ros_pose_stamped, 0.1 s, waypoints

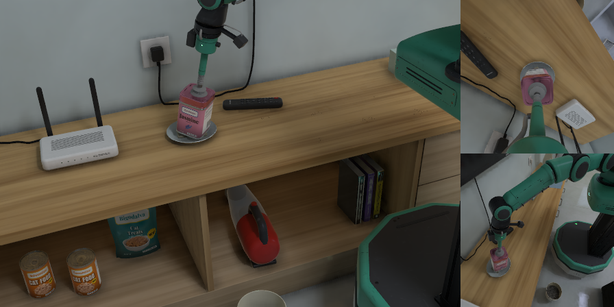R 530 501 586, 16 17 -97, -73 68 0, 40. Camera -763 846 1237, 81 -26 -53, -34 -94 -5
pose: {position: {x: 0.5296, y: 0.5007, z: 0.5856}, orientation: {x: -0.394, y: 0.911, z: 0.046, w: 0.109}}
gripper: {position: 0.0400}

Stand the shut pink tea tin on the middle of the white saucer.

pose: {position: {x: 0.5286, y: 0.4996, z: 0.5862}, orientation: {x: -0.391, y: 0.913, z: 0.045, w: 0.107}}
